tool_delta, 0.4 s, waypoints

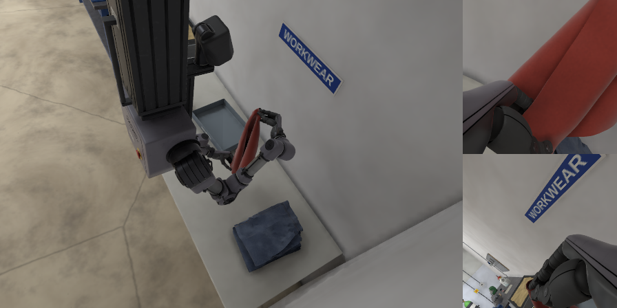R 280 930 893, -78 9 62, 63 0 78, 0, tips 13 43 124, 21 50 126, 5 51 127, -11 47 122, -28 49 110. L 223 1381 873, 55 26 -79, -82 0 -57, 15, tips 15 -32 124, 22 -62 125, 5 -63 125, -12 -63 122, -32 -64 109. Base. Camera 2415, 13 81 57, 99 -16 0

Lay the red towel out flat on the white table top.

R500500500500500500500t507537479i498478489m500487492r499500500l500500500 L500500501500500500487t500495500i499509500m500509500r500508500l502508500 B500500500
